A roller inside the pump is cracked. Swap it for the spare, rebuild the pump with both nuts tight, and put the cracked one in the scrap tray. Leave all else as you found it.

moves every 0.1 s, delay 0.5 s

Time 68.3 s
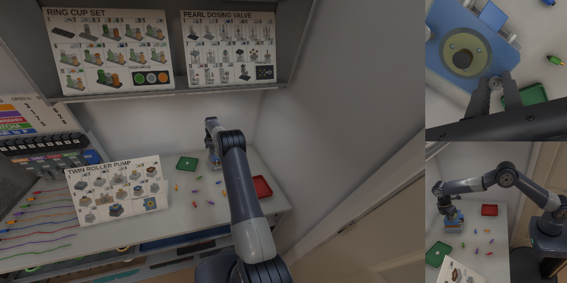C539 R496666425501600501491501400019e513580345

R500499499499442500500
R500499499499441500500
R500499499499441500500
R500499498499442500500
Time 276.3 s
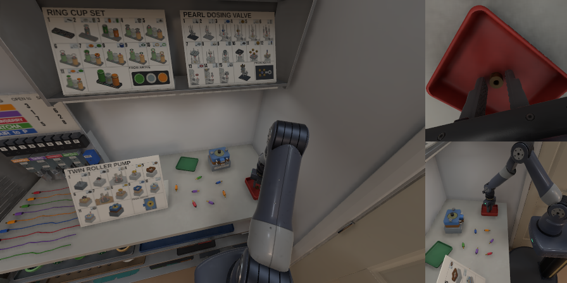C539 R566691379500600500592500462028e551563331

R500488499
hold
hold
hold
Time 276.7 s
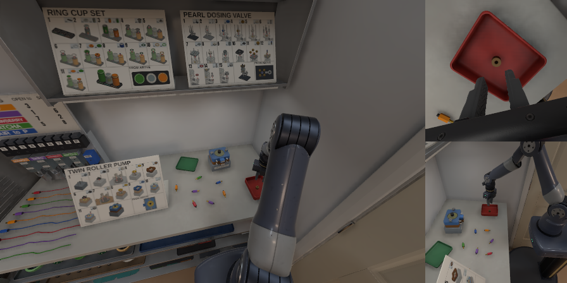C539 R566670379500600500592500462028e547552321

hold
hold
hold
hold
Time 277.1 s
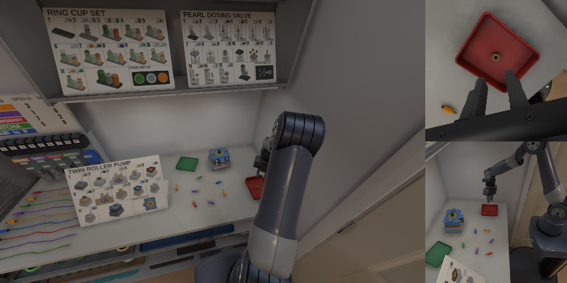C539 R566668379500600500592500462028e547551319

hold
hold
hold
hold
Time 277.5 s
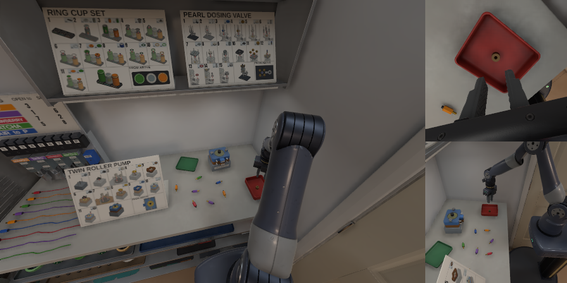C539 R566668379500600500592500462028e547551319

hold
hold
hold
hold
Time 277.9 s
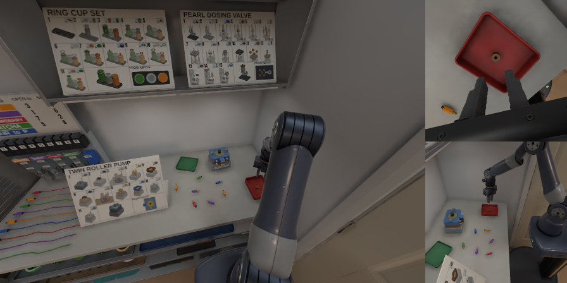C539 R566668379500600500592500462028e547551319

done
